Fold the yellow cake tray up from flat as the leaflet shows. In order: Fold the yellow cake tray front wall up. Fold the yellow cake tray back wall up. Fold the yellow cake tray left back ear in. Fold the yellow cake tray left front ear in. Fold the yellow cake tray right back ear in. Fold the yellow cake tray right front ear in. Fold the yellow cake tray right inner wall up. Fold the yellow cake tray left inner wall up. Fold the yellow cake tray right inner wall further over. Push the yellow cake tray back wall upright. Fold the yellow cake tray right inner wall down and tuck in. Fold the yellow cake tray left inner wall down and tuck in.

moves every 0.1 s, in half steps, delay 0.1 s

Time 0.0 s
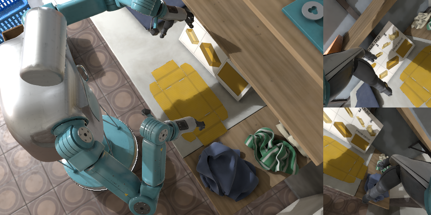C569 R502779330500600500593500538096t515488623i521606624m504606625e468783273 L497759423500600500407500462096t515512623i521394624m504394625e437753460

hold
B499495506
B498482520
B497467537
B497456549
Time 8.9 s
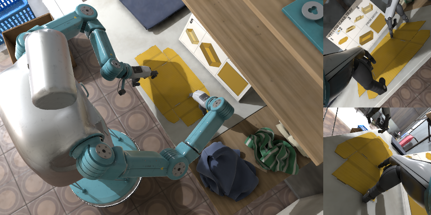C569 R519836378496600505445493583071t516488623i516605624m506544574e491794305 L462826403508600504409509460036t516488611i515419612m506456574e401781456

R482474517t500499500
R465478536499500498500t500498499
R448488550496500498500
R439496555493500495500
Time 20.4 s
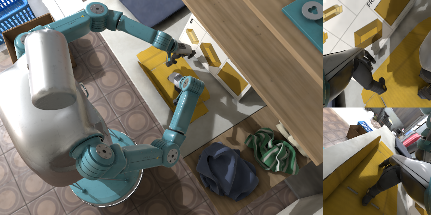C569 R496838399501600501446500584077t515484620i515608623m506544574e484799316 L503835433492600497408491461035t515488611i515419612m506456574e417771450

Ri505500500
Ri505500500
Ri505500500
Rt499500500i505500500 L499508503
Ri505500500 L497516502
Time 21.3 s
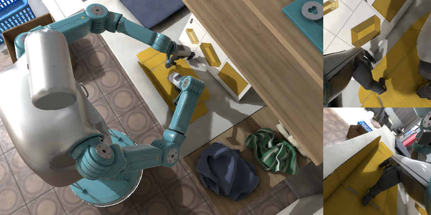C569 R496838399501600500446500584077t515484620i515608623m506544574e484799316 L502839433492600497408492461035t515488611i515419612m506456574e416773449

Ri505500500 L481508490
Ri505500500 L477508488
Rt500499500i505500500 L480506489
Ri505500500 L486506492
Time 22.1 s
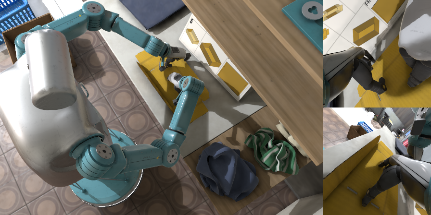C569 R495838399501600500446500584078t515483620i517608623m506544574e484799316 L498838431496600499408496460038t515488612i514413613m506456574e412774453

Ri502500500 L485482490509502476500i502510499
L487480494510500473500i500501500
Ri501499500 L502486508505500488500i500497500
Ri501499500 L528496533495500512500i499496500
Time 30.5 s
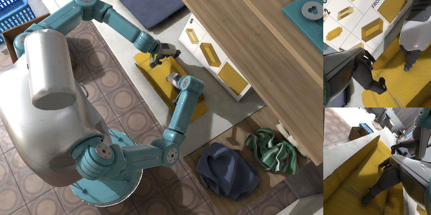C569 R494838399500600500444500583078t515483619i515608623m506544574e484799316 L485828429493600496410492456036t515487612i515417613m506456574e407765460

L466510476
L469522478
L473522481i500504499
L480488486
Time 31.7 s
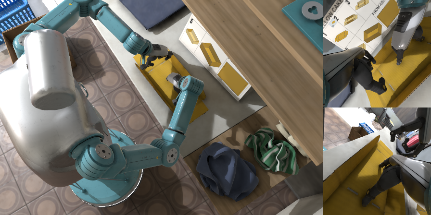C569 R494838399501600500444500583078t515483620i515608623m506544574e484799316 L477820423492600496410491456035t515488612i515419613m506456574e404762463

Lt501502503i500497504
Lt502509509i499489510
Lt501516512i500481511
Lt500520509i500481507
Lt498516503i501490502
Lt499509500i501495500
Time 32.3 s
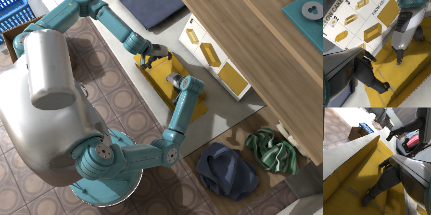C569 R494838399501600500444500583078t515483620i515608623m506544574e484799316 L477820423492600496410492456060t516503624i515399624m506456574e404762463

Lt499504499
hold
L502502503500502500500t500497501i500503501
Rt500501500 L504500511501508497500t500491501i499510501
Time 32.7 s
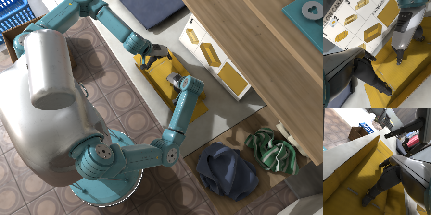C569 R494838399501600500444500583078t515483620i515608623m506544574e484799316 L477820423492600496410492456071t515512623i516396624m506456574e404762463

L506500522499516494500t500488501i499513501
L504500532499524489500t500488501i500511500
Ri498496501 L504502539499530487500t500489500i500509500
L505502541499532487500t500489500i500510500
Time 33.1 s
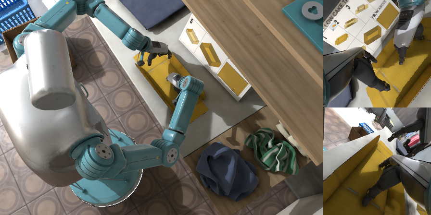C569 R494838399500600500444500583078t515483620i515608623m506544574e484799316 L478820427497600497406496467053t515501625i515409626m506456574e399762465

L506502543499532487500t500489500i500510500
L506502543499532487500t500489500i500509500
L507502544499532487500t500490500i500511500
L508500542499532487500t500491500i500505500
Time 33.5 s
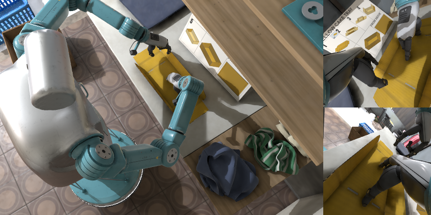C569 R494838399500600500444500583078t515483620i515608623m506544574e484799316 L479820436506600497401506490035t515488625i515421626m506456574e389761470

L507500540500534488500t500491500i500507500
L508502542500534488500t501495499i501510498m500500499
L507502544499532487500t500500499i500504500m501500500e490480506
L507502544499532487500t500499499i500503499
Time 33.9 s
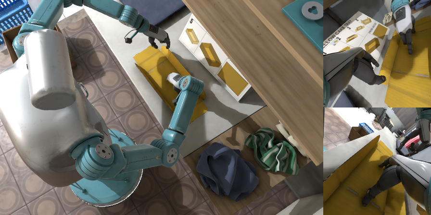C569 R494838399500600500444500583078t515483620i515608623m506544574e484799316 L480820444514599495402515515020t515478625i515430626m506456574e383758472

L509504543499530487500t501488498i501510498m500500498
L508522535500526488500t500500501i500498500m499500500
L505546525500520491500t500498500i500501500
Ri499496501 L504568511500512496500t499505501i499493501
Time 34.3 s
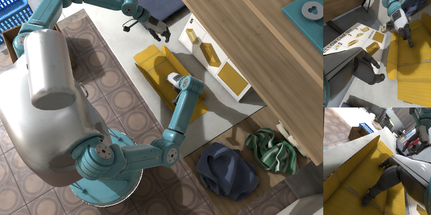C569 R494838399501600500444500583078t515483620i515608623m506544574e484799316 L482821453522597491409524535010t516472623i516437624m506456573e382760471

L498572501m500500501
L479546487e487512501
L460512474
L459490464
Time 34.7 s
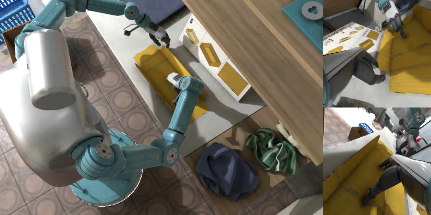C569 R494838399500600500444500583078t515483620i516608623m506544574e484799316 L480834453523597489412526540018t515476624i515431625m506456574e382769469

L468484456
L485482449
L502486446
L517492449e531476498
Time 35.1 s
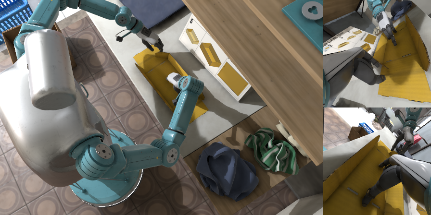C569 R494838399500600500444500583078t515483620i516608623m506544574e484799316 L473830444524597490412526540018t515477624i515430625m506456574e377763472

L525498456e538486494
Ri498495501 L533504465i500499500e539498492
Ri498495501 L533506477
L513490502
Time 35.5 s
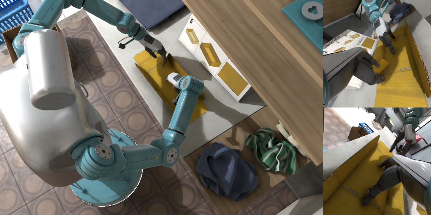C569 R494838399501600500444500583078t515483620i515608623m506544574e484799316 L478829434524597489412526540018t515477624i515431625m506456574e384760471

Ri498496501 L489474525
L481462536
L485460534500502500500
L478476522500514500500
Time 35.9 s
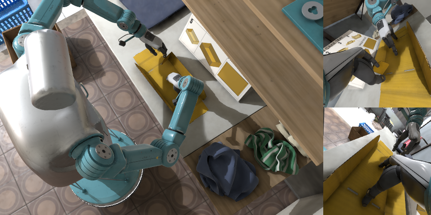C569 R494838399501600500444500583078t515483620i515608623m506544574e484799316 L477824437524597490412526540019t515477624i515430625m506456574e382757472

L462496506500528500500
L451504498498536501500
Rt501500501 L445504492498538501500
L434504480500536500500
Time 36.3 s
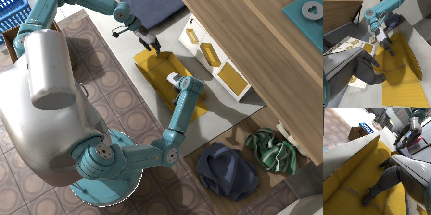C569 R494838399500600500444500583078t515483620i515608623m506544574e484799316 L469821439522597486420526554019t515477624i515430625m506456574e374760473

L418502466500532500500e451496503
L411502461500530500500e446490503
L415506463498528501500e452494500
L439530473499520503500
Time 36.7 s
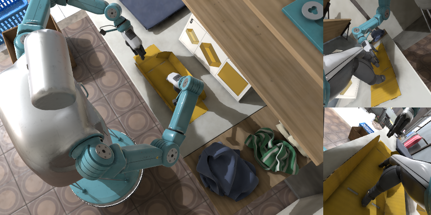C569 R494838399501600500444500583079t515482620i515608623m506544574e484799316 L452821432518596481436526572019t515477624i515430625m506456574e364760473

Ri499496501 L466552485499512503500
Ri499496501 L487560494
Ri499496501 L502552503500502500500
Rt500502500 L523528517
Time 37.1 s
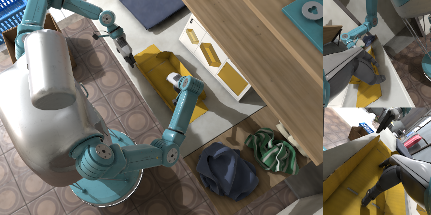C569 R494838399501600500444500583079t515482620i515608623m506544574e484799316 L443830428515597479443526578019t515477624i515430625m506456574e360763472

L542506529
Rt500501500 L555492528
L558486517
L559484499e552496498
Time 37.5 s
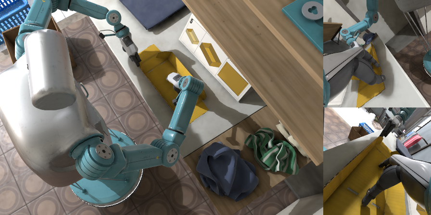C569 R494838399501600500444500583078t515483620i515608623m506544574e484799316 L448833432516596479444526578019t515477624i516430625m506456574e366767471

L556486484
L546492472
L534498462i499500500
L523502459
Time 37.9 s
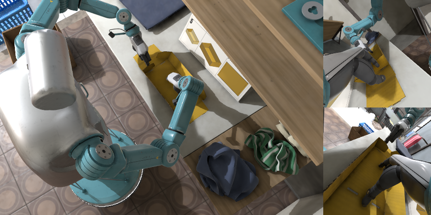C569 R494838399501600500444500583078t515483620i515608623m506544574e484799316 L461830430515597479444526579019t515477624i516430625m506456574e377766471

L514502464
L501490493
R506522494 L487474521
R506514494 L476462530
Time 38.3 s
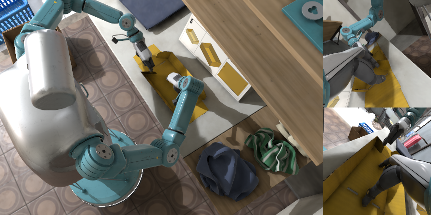C569 R494838399500600500444500583078t515483620i515608623m506544574e484799316 L464829424515597479444526578019t515477624i515430625m506456574e380766470

R506504494 L476460523501500502500e470468512
R506492494t500500501 L507468512508500507500
R504482495t500502502i499497500 L536482503516500512500
R502486499t500503502i500501499 L534494499513500511500
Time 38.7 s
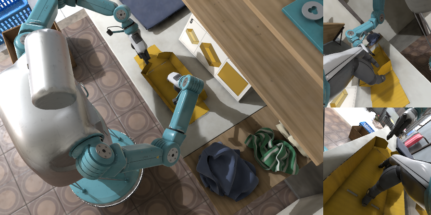C569 R495836399501600498445503583075t515484620i514604624m506544574e484798316 L461821428514597482443523579019t515477624i515430625m506456574e376761472

Rt500504502
R498498501i501505498
L498500501
R502500499
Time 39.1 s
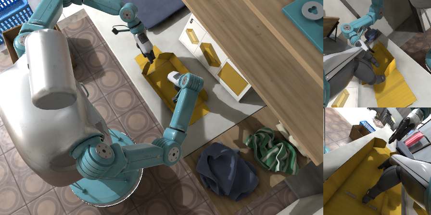C569 R495835398502600496445505584070t515487623i514601625m506544574e485798317 L465820429509599487442516580019t515477624i515430625m506456574e382758472

hold
L499500498
hold
hold
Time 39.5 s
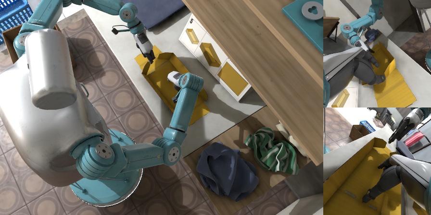C569 R495834398502600496445505584069t515488623i515601625m506544574e485798317 L465820428509599487442516580019t515477624i515430625m506456574e382758472

L500500500
hold
hold
hold
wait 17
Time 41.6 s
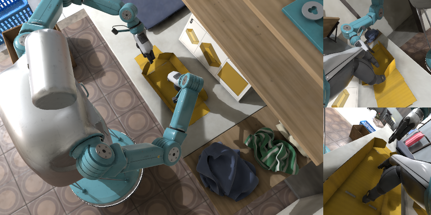C569 R495834398502600496445505584070t515488623i515601625m506544574e485798317 L465820428509599487442516580019t515477624i515430625m506456574e382758472

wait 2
R506470490503496501500t500510501i500496500
R514440480504496502500t500515501i500490500 L503500498
R529430474507500505500t500515501i500490500 L525500483506500503500
R542438474510506506500t500513500 L548502468510500506500
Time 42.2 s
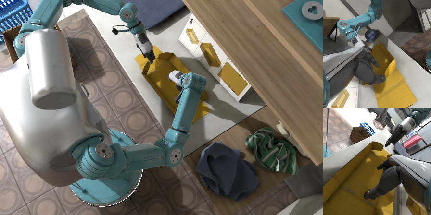C569 R497826396501600498444502583055t515499624i515593627m506544574e487796315 L465820428509599488442515580019t515477624i515430625m506456574e382758472

R557464475513516506500t500513500i500493499 L563502457512500509500
R566488479515526505500t500514500i500489500 L565506452515500510500e590480465
R570500481515530505500t500513500i500488500 L554528458514500508500e579492462
R571498480515530505500t500510500i500488500 L541550470509500504500e558514465
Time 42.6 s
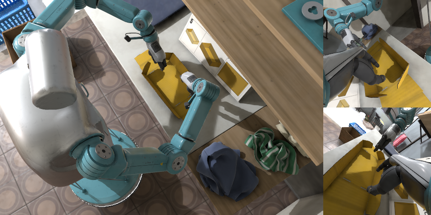C569 R510820391498600508456491589034t515514624i515583625m506544574e490794310 L478821419502600497442503581019t515477624i515430625m506456574e399756467

R570500481515530505500t500504500 L522560485504500502500
R569500484514532504500t501505499i501492499m500500499 L507552496
R568504482514532504500t500498500i500498500m501500500 L500540500
R564510482514528504500t500502500i500496500m500500501 L501530502
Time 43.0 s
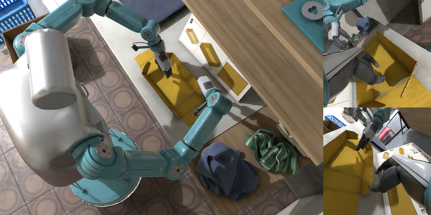C569 R525819388497598520478480596021t515522624i516572625m506544574e490794305 L482833417500600500442500581019t515477624i515430625m506456574e407761461

R542524490509518504500t501508499i501490499m500500499 L501524502
R519534496503508501500t500501500i500499500m499500500 L500522500
R504524500t500505499i500495499 L498518501t500499500
Rt499498501i499504501m500500501
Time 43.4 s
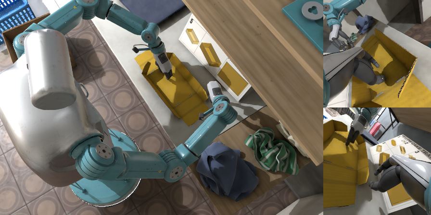C569 R533824386497597525490475596015t516525624i516567625m506544573e490795303 L483836417500600500441500581019t515478624i515431625m506456574e408764460

R503504501500500500500 Lt500495500i500504500m500500499
Rt500498501 Lt500491499i501507499m500500497
R501506502 Lt500488498i501509498
R501534502 Lt500489498m500500497
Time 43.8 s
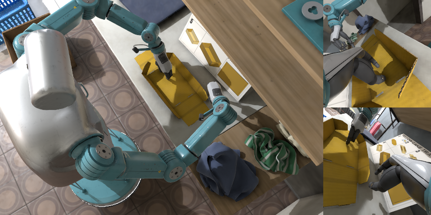C569 R533825386497597525490474596018t515524625i515570626m506544574e489796303 L483836417500600500441500581017t516477624i515433625m506456572e408764460

R499560498 Lt500493499i500501500m500500497
R480544481 Lt499502501i499492502m500500502
R459510468 Lm500501503
R449490471 Li499492502
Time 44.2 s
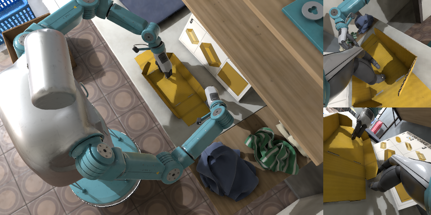C569 R530833384497597525490475596018t515524625i515570626m506544574e487799302 L483836417500600501441499581014t516475624i516436624m506457571e408763460

R448482486 Lt498501500i499493501m500500502
R450480505 Li499493501
R450484521 Lt498501500i499492501
R458492531i500499499 Li499492501
